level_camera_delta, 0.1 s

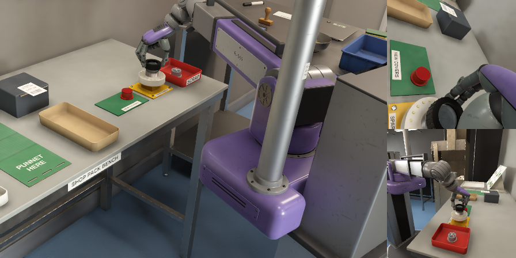R -56 678 1539, 0 100 0, -97 0 -24, 47, tips 15 14 122, 23 76 123, 6 77 123, -8 29 64, -17 31 56. Base. Camera 776, 6 51 86, 99 -12 0

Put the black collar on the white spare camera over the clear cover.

R500503500500500500485t500514497i499492499m500492498r500500498l501500502
